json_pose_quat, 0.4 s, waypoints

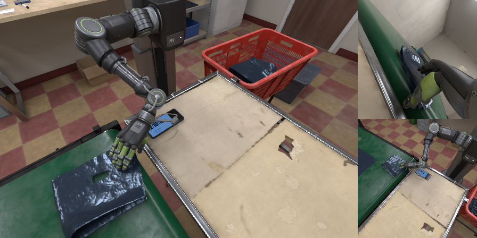R 497 -475 37, 12 -50 -86, 43 -75 50, 83, tips 16 -2 113, 25 98 110, 7 102 115, -11 102 110, -30 98 91. Camera 791 -499 547, -50 38 -78, 61 79 -1
{"arm": {"position": [0.497, -0.475, 0.037], "rotation": [0.266, 0.936, 0.230, -0.001], "gripper": 0.083, "thumb": [0.016, -0.002, 0.113], "index": [0.025, 0.098, 0.110], "middle": [0.007, 0.102, 0.115], "ring": [-0.011, 0.102, 0.110], "little": [-0.030, 0.098, 0.091]}}

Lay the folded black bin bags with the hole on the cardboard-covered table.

{"arm": {"position": [0.506, -0.498, 0.046], "rotation": [0.266, 0.936, 0.231, 0.000], "thumb": [0.016, -0.002, 0.114], "index": [0.026, 0.100, 0.110]}}
